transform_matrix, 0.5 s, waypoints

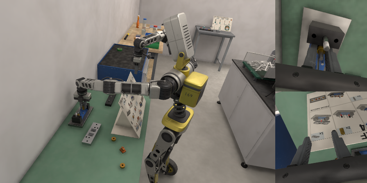R 365 4 302, 0 0 -100, -42 91 0, 44. L 584 340 54, 0 0 -100, -90 -43 0, 17. Base. Camera -248 1038 910, 41 -73 -55, -83 -54 9
right matrix: -0.906 -0.423 -0.001 0.365 -0.423 0.906 0.002 0.004 0.000 0.002 -1.000 0.302; gripper: 0.044
left matrix: 0.426 -0.905 0.000 0.584 -0.905 -0.426 0.001 0.340 -0.001 0.000 -1.000 0.054; gripper: 0.017
base: 0.000 0.000 0.000

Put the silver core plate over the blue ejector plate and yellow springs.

left matrix: 0.426 -0.905 -0.001 0.582 -0.905 -0.426 0.002 0.341 -0.002 0.001 -1.000 0.092; gripper: 0.063
